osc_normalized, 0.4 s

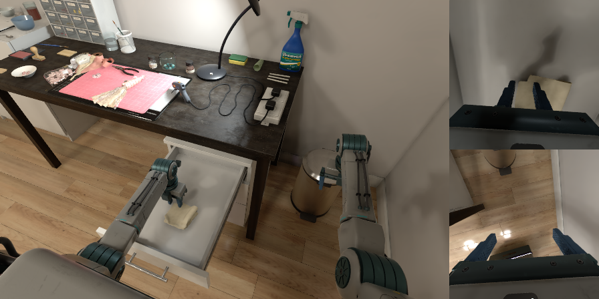R 713 -168 670, -1 -16 -99, -14 -98 16, 110. L 548 405 513, -1 -4 -100, 2 -100 4, 34. Head 21 46. Camera 130 30 1371, 65 25 -72, 36 -93 0

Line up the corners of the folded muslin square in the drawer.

[0.000, 0.000, 0.000, 0.000, 0.000, 0.000, -1.00, 0.000, -0.004, -0.023, 0.000, 0.000, 0.000, 0.38, 0.000, 0.000]
